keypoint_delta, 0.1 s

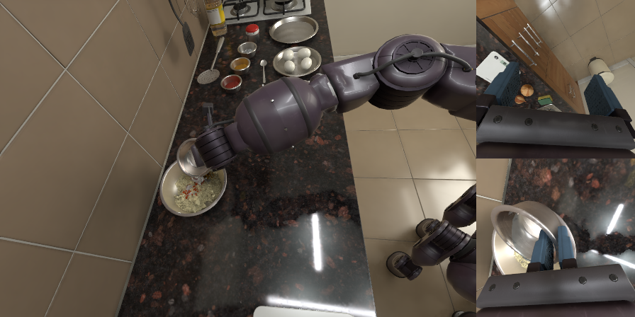R -164 489 326, -34 81 48, 92 17 36, 11. L 444 258 -151, 0 100 0, 62 0 -78, 94. Camera 619, -15 84 52, 98 17 0

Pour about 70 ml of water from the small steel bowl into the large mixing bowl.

R500501492510497515490492507 L500500500
